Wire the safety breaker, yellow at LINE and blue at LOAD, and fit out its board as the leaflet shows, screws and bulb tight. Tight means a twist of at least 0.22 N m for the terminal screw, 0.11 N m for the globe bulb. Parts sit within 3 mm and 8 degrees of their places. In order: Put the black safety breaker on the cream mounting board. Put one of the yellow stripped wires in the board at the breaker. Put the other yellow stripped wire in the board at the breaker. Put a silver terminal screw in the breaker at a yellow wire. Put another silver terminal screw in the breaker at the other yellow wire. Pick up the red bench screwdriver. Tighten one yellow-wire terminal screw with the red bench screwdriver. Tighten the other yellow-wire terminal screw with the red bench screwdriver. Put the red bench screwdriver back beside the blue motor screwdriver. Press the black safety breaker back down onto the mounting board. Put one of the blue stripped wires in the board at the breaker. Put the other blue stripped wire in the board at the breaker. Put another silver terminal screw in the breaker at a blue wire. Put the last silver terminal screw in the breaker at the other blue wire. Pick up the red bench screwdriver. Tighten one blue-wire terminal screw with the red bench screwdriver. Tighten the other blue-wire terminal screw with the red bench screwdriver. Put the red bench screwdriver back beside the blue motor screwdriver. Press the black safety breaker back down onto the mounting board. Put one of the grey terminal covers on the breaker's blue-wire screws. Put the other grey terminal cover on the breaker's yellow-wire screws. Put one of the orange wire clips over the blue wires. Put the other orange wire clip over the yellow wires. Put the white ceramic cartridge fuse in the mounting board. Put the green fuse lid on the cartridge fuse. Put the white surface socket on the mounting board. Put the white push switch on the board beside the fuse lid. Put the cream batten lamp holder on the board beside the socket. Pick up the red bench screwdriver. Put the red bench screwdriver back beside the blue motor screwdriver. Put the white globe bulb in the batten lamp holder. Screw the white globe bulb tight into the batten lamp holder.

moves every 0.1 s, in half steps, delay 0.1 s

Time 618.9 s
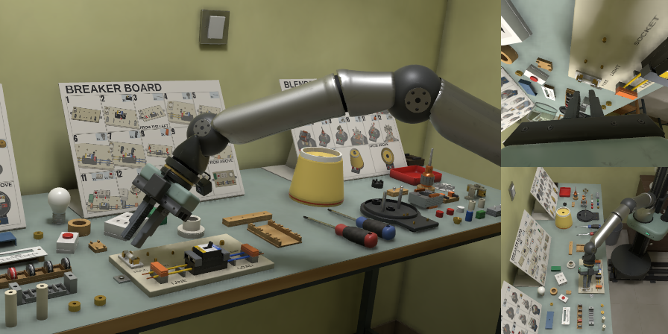C515 R457611516449582474577530443016e573538523

R500504503526480495500
R500504503528478496500
R500502503528478496500
R500502503526480495500
R502504501526478495500
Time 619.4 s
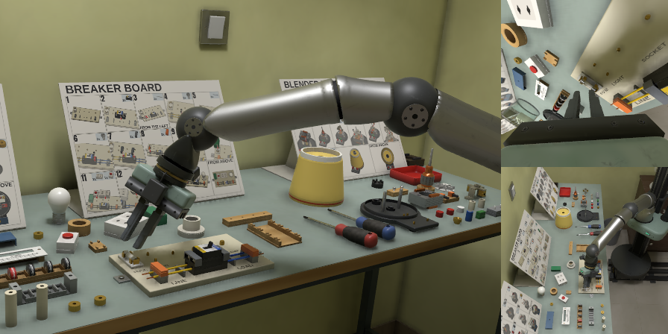C515 R457612516456589486587538469016e571543518

R502502501526478495500
R502502501528478496500
R500502503528478496500
R500500503525480497500
R500502503525480497500
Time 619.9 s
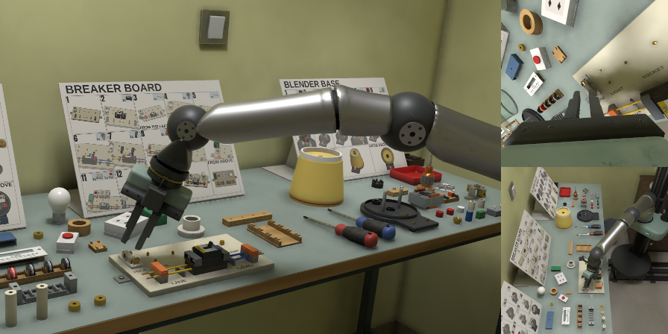C515 R457612516461592501592539499016e570549513

R499500502528478496500
R498500503528478496500
R498500503526480495500
R499498502526480495500
R500502503528478496500
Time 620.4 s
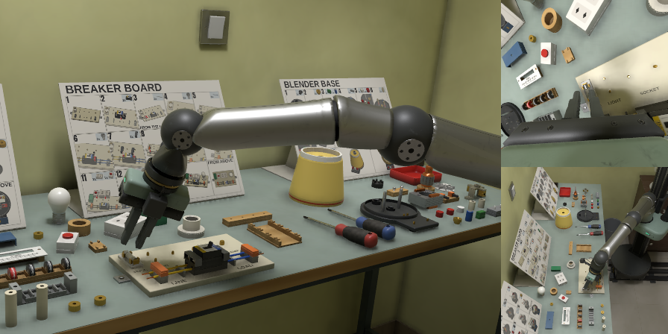C515 R457612517463591519590531529016e569554509

R500500503528478496500
R499498502527478498500
R498500503526478495500
R499498502525480497500
R498508503516488499500
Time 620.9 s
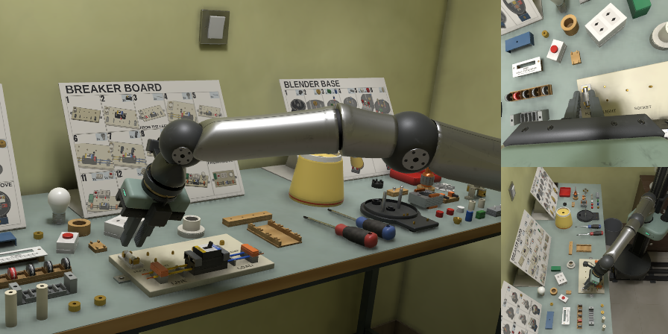C515 R457612517460586532583519552016e569555504

R500512500506496499500
R499514502
R499510502
R502508501
hold
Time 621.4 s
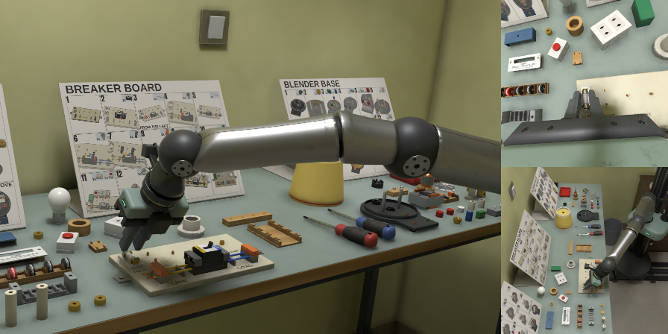C515 R456615517459583537579512560016e569557502

R500500500
hold
hold
R501504498
R500506497
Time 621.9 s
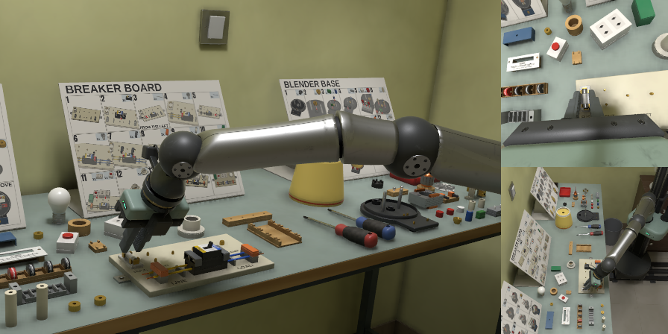C515 R456615517459583537579512559016e569556502

R500504497
R501504498
R501504498
R500504500
R500506500
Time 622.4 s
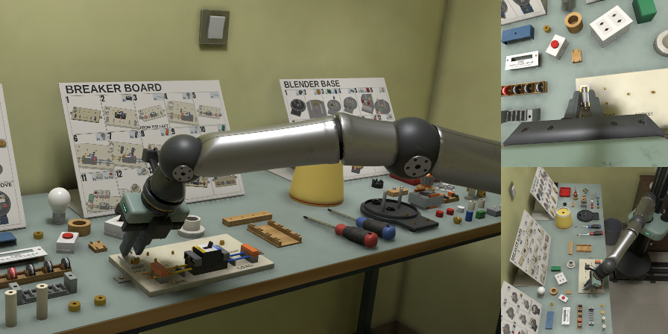C515 R456616517459583537579512559016e569557501

R500504500
R500504500
R500504500
hold
hold
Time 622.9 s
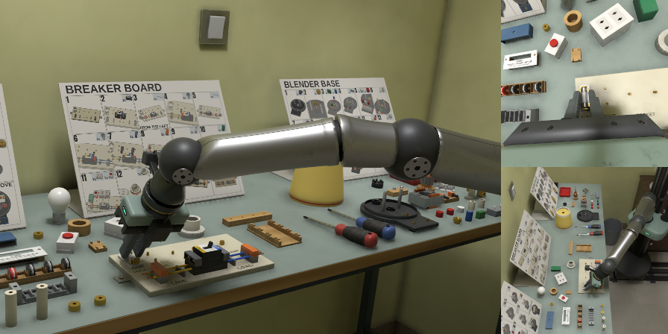C515 R456618517459583537579512559016e569557501

hold
R499500502500500500494
hold
R500500500
hold
hold
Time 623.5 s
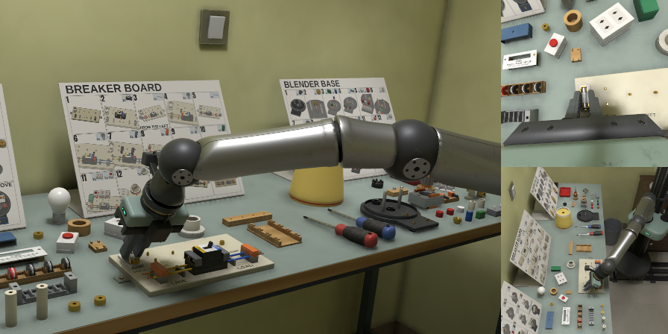C515 R456618517459583537579512559010e569557501

R500500500500500500497
hold
hold
hold
R500500500500500500497
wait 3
R502502501
hold
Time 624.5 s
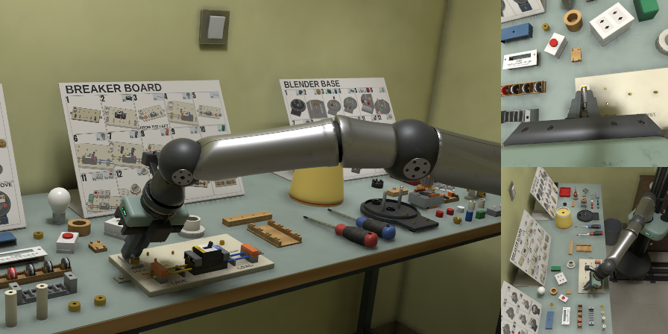C515 R456618517459583537579512559008e569557501

R500502500
R500504500
hold
R500506500
hold
R500508500
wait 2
R500506500
R500504500
R502502501
R502500501
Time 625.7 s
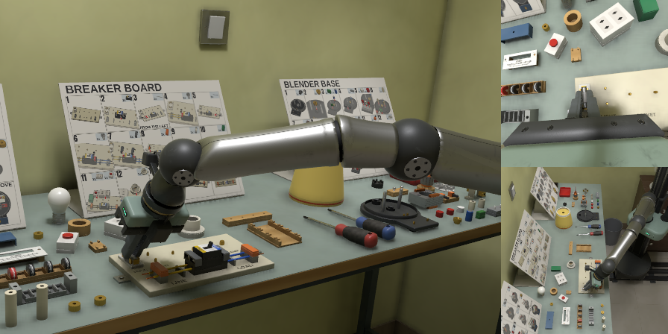C515 R456618517459583537579512559008e569557501

R500498500
R500496500
hold
hold
hold
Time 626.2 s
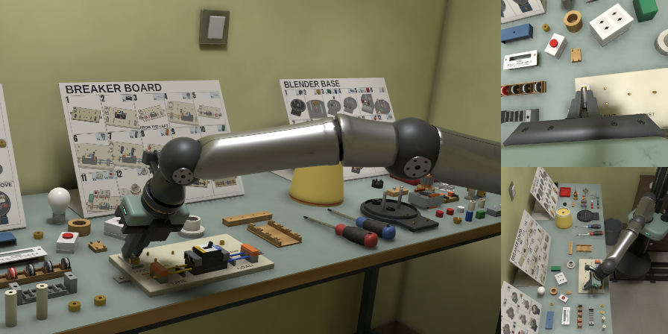C515 R457617517459583537579512559008e569557501

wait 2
R499500502495500506500
R499500502485500519500
R501500498484500521500
hold
R501504498
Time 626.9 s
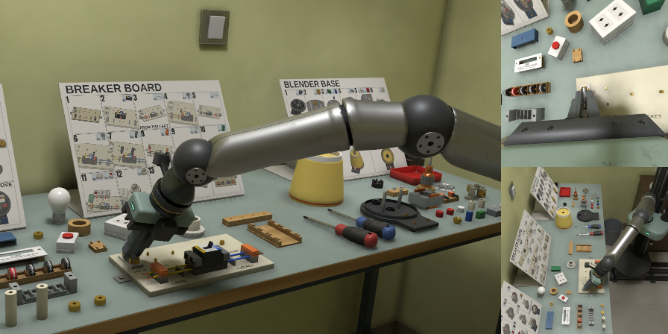C515 R457617517450581530577526558008e572547499

R500502500
R500504500
hold
R500506500
hold
R500508500500500500500
R500510500
hold
R500512500
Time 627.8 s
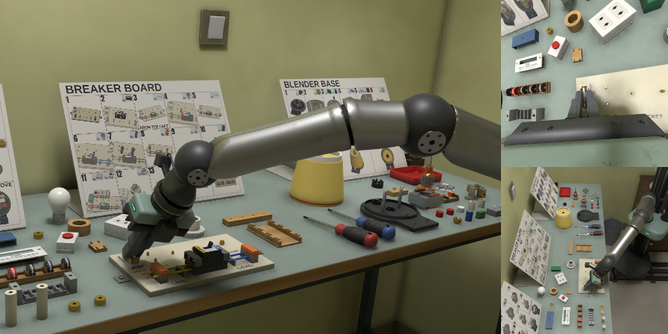C515 R457618517450581531577526558008e573546499

hold
R500502500500500500500
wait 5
R500500500
R500500500498500499506
hold
hold
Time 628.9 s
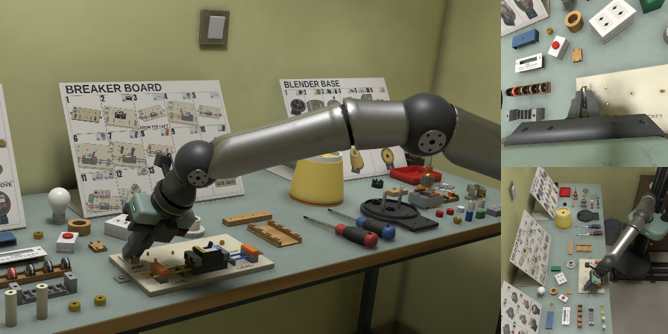C515 R457618517450581530577526558008e573546499

hold
hold
R499496502
R499490502
R500488500
R501484498500500500527
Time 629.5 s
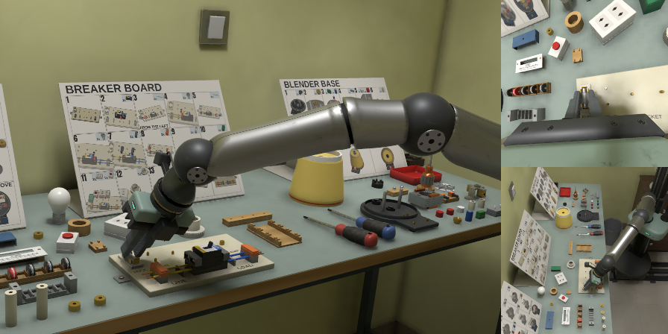C515 R457617517450581530577526558014e573546499

R502460504
R501438508
R500454507
hold
hold
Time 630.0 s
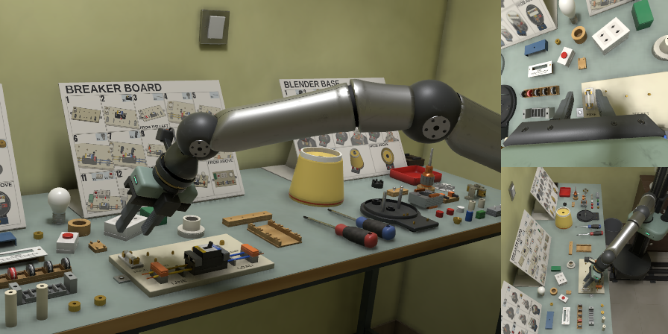C515 R457606518450581530577526558041e574541501

hold
hold
hold
R502496507506488495500
R503494515510476490500
R504492521511472489500
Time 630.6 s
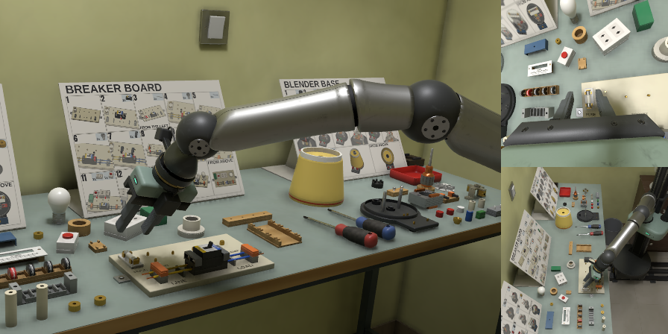C515 R457606519450581530576524561041e574541501

R503494520513470487500
R505494516514470488500
R505494519513472490500
R507494518511472489500
R505494519513472487500
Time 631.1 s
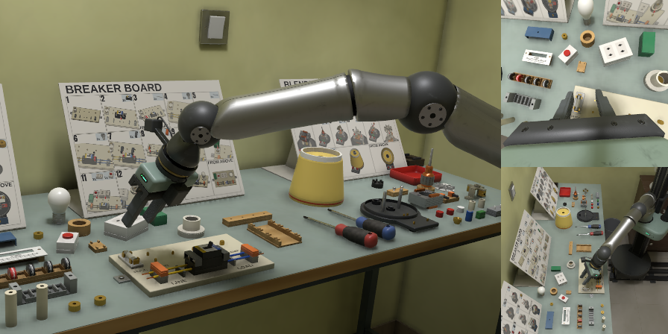C515 R458604524451583526557508582041e574538507

R505494519513472487500
R507494520511472489500
R507494520511472489500
R507492518514472488500
R504494518514472488500
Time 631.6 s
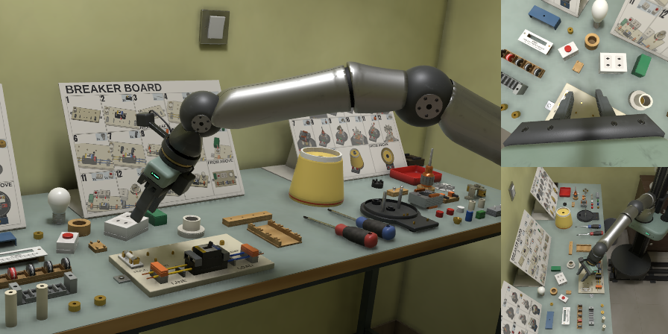C515 R460603529455586523533492594041e574537513

R504494518513472487500
R504496521513472487500
R507494518511470489500
R508492519511472489500
R505492519514472488500
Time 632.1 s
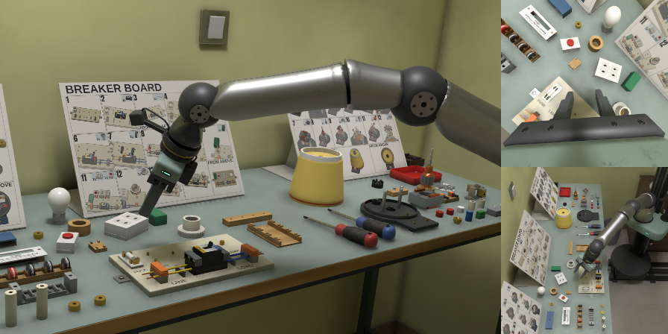C515 R461601534458588522504478597041e574537517

R503498520516472489500
R500500523516472489500
R500502523517470491500
R500504520517470491500
R500500520517472491500
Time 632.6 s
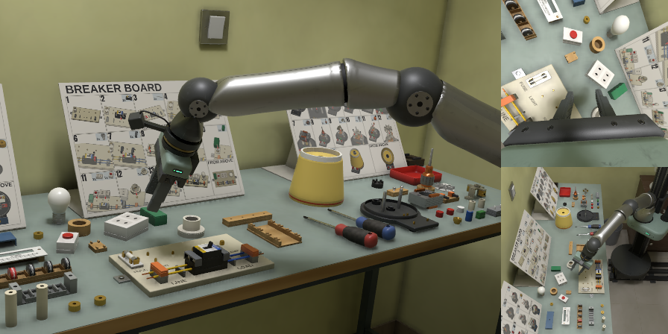C515 R462601539461589524475465590041e573539520

R499502522517472491500
R499502522517470491500
R497502523517470491500
R497502523519470492500
R499502524519470492500
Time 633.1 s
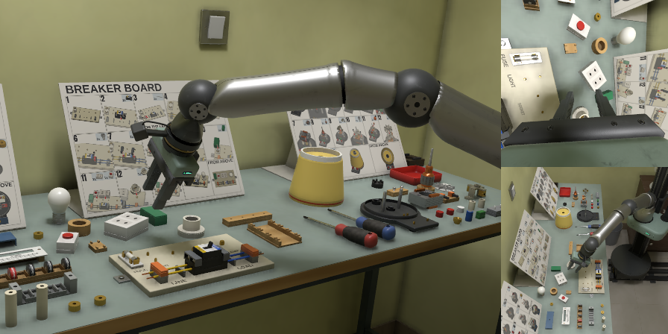C515 R462601545462588528448454572041e573540522

R500500523517472491500
R499502522517472491500
R499502522519470489500
R497500523519470489500
R497502523517472491500
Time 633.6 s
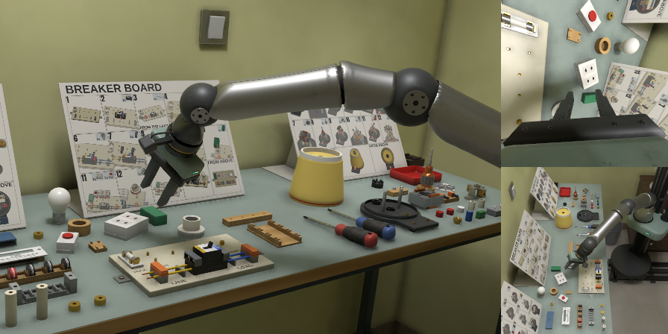C515 R462602552461586532426450546041e573540525

R500502520517472491500
R499502522519470492500
R499502522517470491500
R500504523519474489500
R499506522520476487500
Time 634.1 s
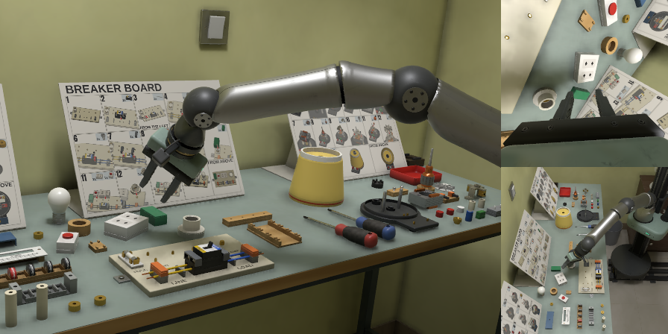C515 R462603558459584536413452514041e573539527

R498510519521474486500
R498510519521474486500
R500510520521476486500
R500510520521476486500
R500508520520474487500
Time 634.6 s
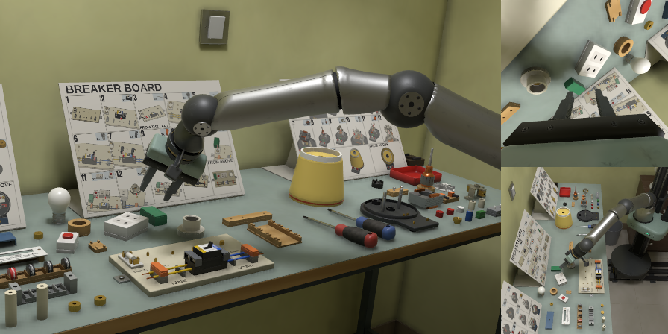C515 R462605563461582542408463487041e572541528

R500508520520474487500
R499508522523476487500
R498510519523476487500
R498510519521476486500
R498508519521474486500
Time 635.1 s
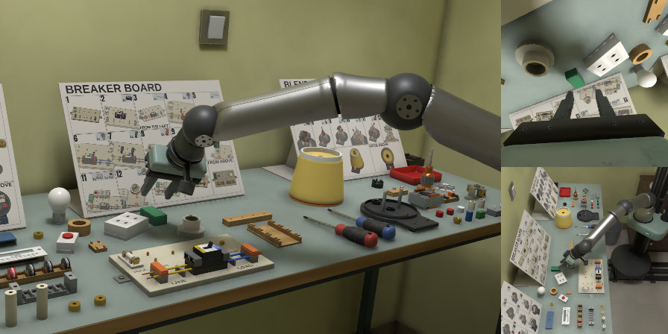C515 R461607569460577549412482456041e572542529

R497510520521474486500
R497510520520478487500
R495518519510486493500
R492526517
R491530518
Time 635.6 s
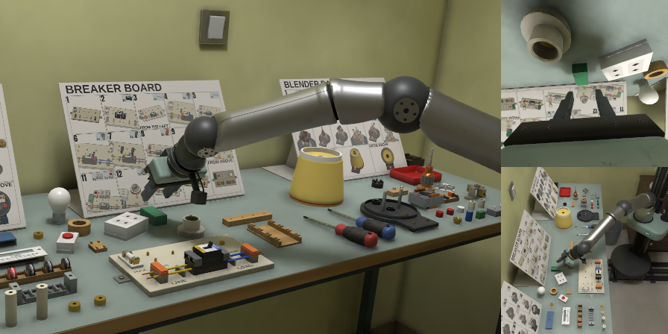C515 R461611575458573554422501437041e572544530

R491530515
R495518509
R498506503
hold
hold
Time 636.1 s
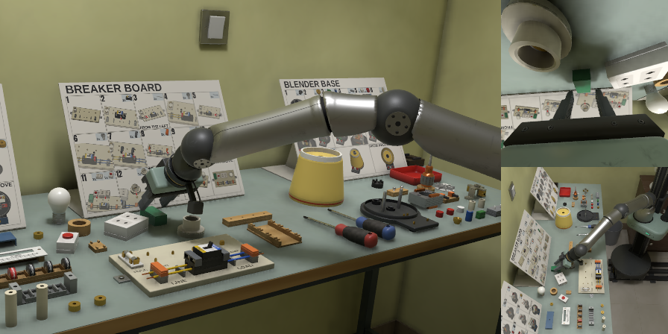C515 R459616578458573553422501437041e570550532

hold
R502504501
R500508503
R500510503503500500500
R500512503
R500512500500502500500
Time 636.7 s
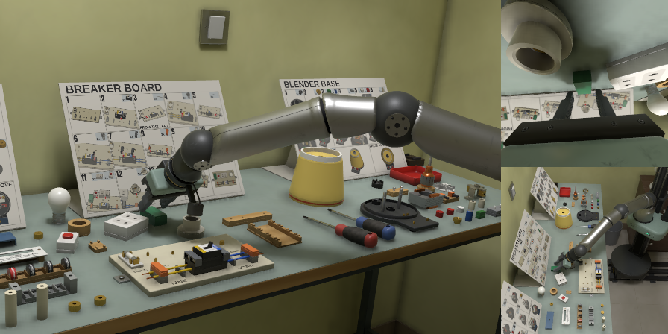C515 R459618579458573554422502437041e570551532

R500510500
R500508500
R500508500
R500508500
R500508500
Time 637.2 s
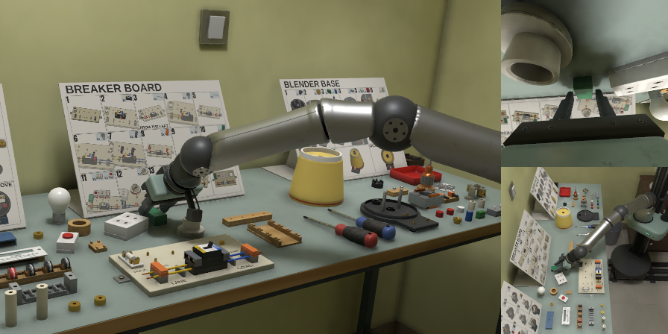C515 R459621579459573554422502438041e569553532

hold
hold
hold
R500500500500500500494
hold
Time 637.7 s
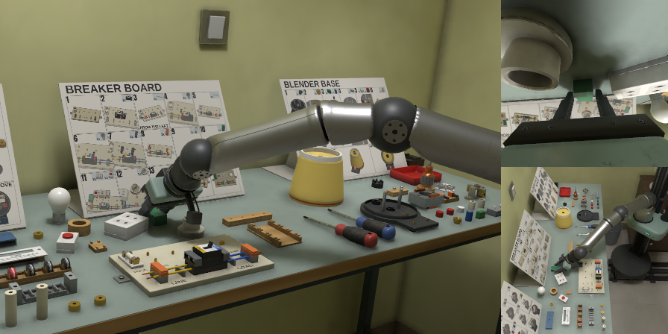C515 R459622579458573554422502438041e569554532

R500500500500500500494
hold
R500500500500500500494
hold
R500500500500500500494
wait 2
R500486500500500500490
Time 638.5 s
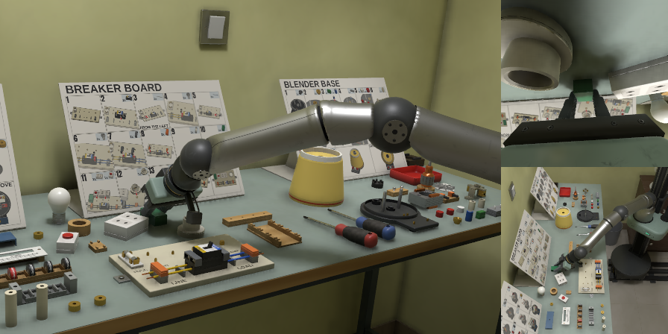C515 R459622579458573554422502438029e569554532

R500468497
R508440483
R515426464
R508444433
R496474411500502500500
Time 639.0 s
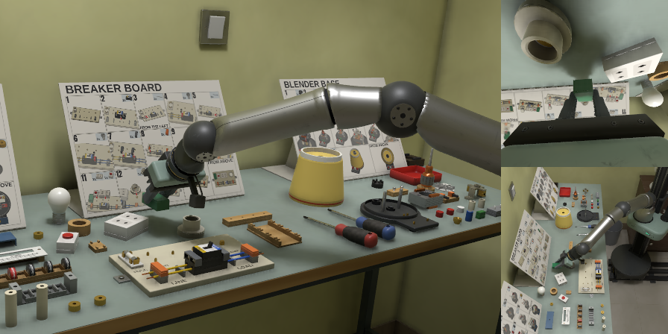C515 R461610575458573554422501438029e572544530

R489488403500504500500
R489486406500504500500
R488490407500504500500
R486492406500504500500
R490498404
